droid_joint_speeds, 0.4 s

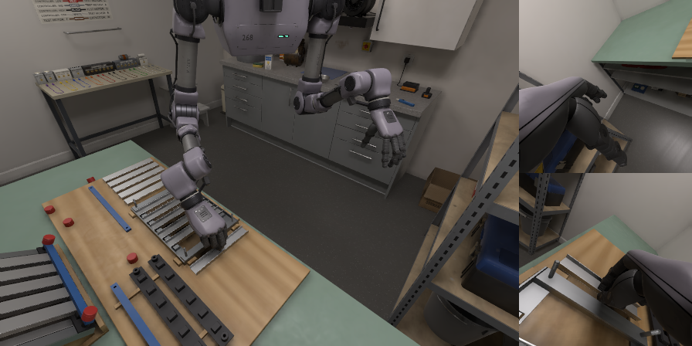R joints -5 11 97 36 -54 -37, 453 -270 29, 11 6 -99, 86 50 13, 0, tips 15 39 125, 21 54 126, 5 54 126, -11 40 66, -27 38 59. L joints -5 -4 131 -3 -89 -2, 410 260 214, 0 0 -100, -100 0 0, 96, tips 15 12 123, 26 -105 124, 5 -106 125, -16 -106 122, -40 -102 103. Torso joints 655. Base. Camera 933 -315 634, -76 27 -60, 32 95 2

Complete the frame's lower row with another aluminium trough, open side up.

[-0.01, 0.01, 0.07, -0.01, -0.04, 0.04, 1.00, 0.002, 0.019, -0.009, -0.001, -0.008, -0.004, 0.000, -0.008, -0.006, 0.000, 0.000, -0.008, 0.000, 0.000, -0.007, 0.00, 0.00, 0.00, 0.00, 0.00, 0.00, 0.00, 0.000, 0.000, 0.000, 0.000, 0.000, 0.000, 0.000, 0.000, 0.000, 0.000, 0.000, 0.000, 0.000, 0.000, 0.000, 0.000, 0.000, 0.000, 0.000]
